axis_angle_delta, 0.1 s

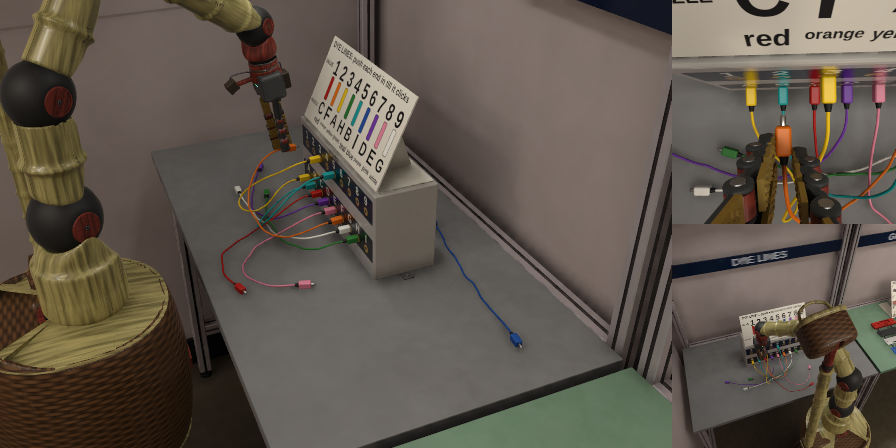R 520 272 1034, 16 0 -99, 1 -100 0, 13. Base. Camera 83 -1185 1737, 31 80 -52, 93 -38 -3

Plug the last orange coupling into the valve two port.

position: 1.9 0.0 -1.9; rotation: 0.13 -0.71 -0.69 1.0; gripper: 0.0
base: 0.0 0.0 0.0
